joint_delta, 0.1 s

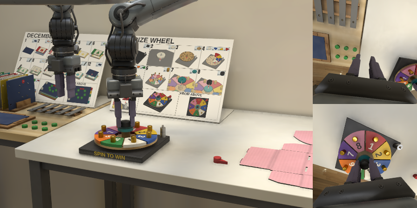R joints 77 5 -116 109 -69 -21 -19, 269 0 77, 0 0 -100, 55 -84 0, 27. L joints 90 51 -123 115 -60 -13 -31, 379 270 112, 0 0 -100, -2 -100 0, 29. Torso joints 596. Base. Camera -765 -542 421, 89 39 -24, 40 -92 -1

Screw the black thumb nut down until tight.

R480513522499482485773473 L499500500499501500499500 B500500500
